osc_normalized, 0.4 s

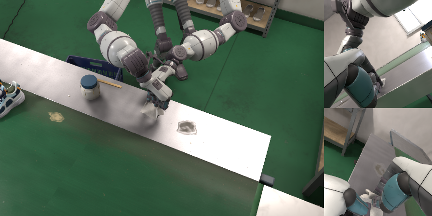R 885 -439 852, 2 1 -100, 83 56 2, 0, tips 21 36 153, 27 56 152, 9 56 79. L 805 -459 819, 50 -52 -69, -49 49 -72, 0, tips 30 -54 100, 26 -60 154, 8 -54 93. Camera 1678 -797 1997, -55 25 -80, 37 93 4

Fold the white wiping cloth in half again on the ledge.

[-0.121, -0.076, -0.085, -0.052, 0.083, 0.050, 1.00, 0.000, 0.000, 0.000, 0.000, 0.000, 0.000, 0.000, 0.000, 0.000, -0.001, 0.004, -0.001, 0.001, -0.006, 0.000, 1.00, 0.000, 0.000, 0.000, 0.000, 0.000, 0.000, 0.000, 0.000, 0.000]
